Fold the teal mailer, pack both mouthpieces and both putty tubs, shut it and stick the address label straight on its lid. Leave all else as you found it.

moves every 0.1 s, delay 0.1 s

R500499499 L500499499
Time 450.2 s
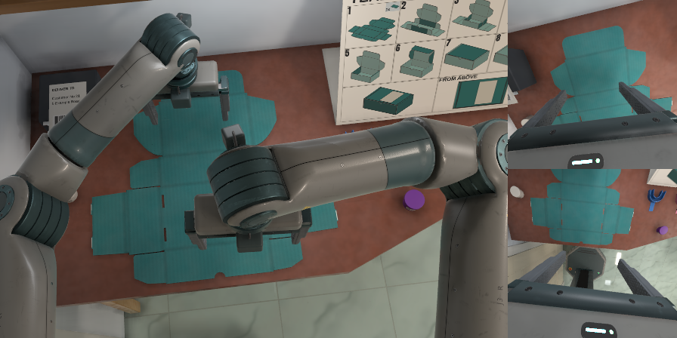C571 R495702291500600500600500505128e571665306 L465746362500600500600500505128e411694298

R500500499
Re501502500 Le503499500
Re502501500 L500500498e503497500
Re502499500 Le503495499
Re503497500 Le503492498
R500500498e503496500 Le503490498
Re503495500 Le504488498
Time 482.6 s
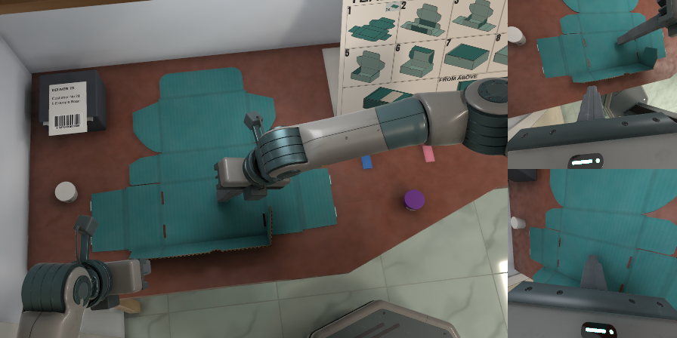C571 R480764326458591500590542513000e593695337 L446746286524594526596474505000e433673186

R501515501 L487550506
R501511500 L495533509500500501500
hold
hold
L500501501
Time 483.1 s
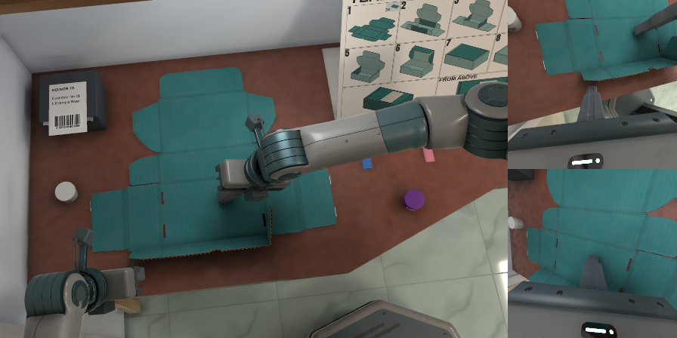C571 R480767326457590500589543513000e593696336 L441762287524594526597474504000e435679187

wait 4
L500499501
hold
hold
hold
L500503513
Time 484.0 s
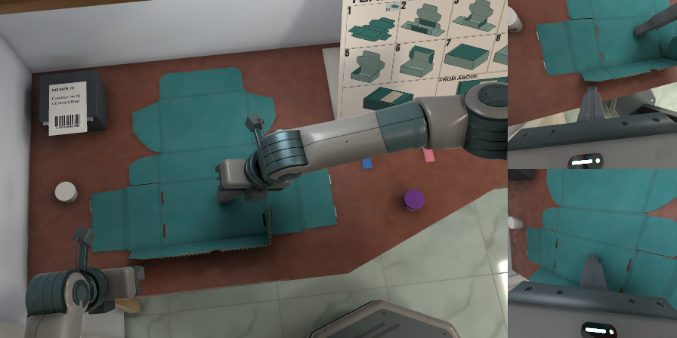C571 R480767326457590500589543513000e593696336 L441762287523594526597475504000e435680188

L499504525
L498501536
L498494539
L504489540
L511488538
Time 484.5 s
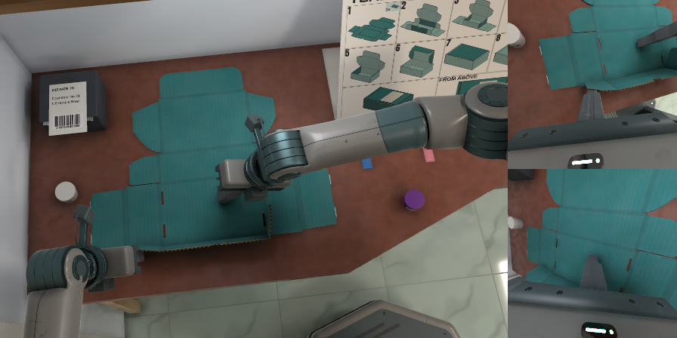C571 R480767326457590500590543513000e593696336 L440762298524594526597474504000e436685196

L521490533
L529493527
L534497518
L537501510e503506509
L535504502
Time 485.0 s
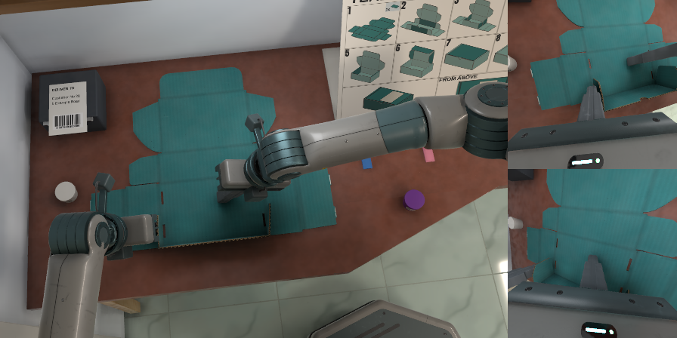C571 R480767326457590500590543513000e593696336 L449759309523594525597475505000e437689207

L533506496
L528507491
L522507489
L516506489
L509502492
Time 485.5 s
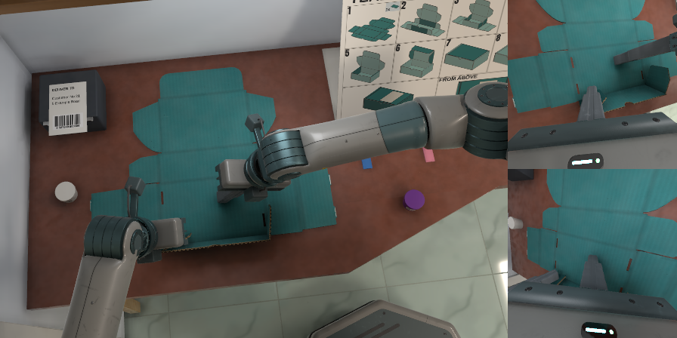C571 R480767326457590500589543513000e593696336 L460761307523594526597475504000e438690206

L499486501
L491470510
L488458513
R502507500 L490456510
R502494501500500499500 L493458505
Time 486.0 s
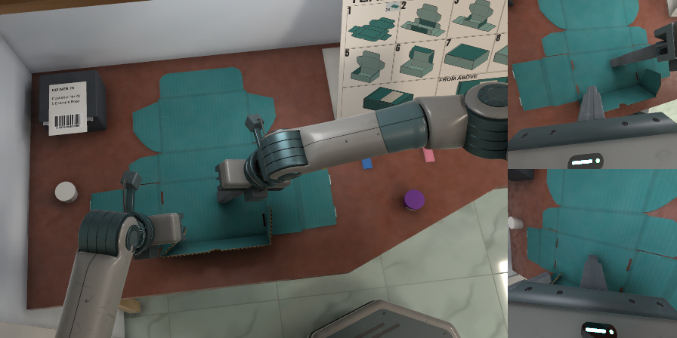C571 R480767326457590500589543513000e593696336 L459753309523594526597475504000e437688206

R505479504500500498500 L493462505499500500500
R514466514500500493500 L491473519496500503500
R525456526499500489527 L488485536492499505522
R535457538499500484500 L484496556487499509500
R542465546498501481540 L478503569484498511540
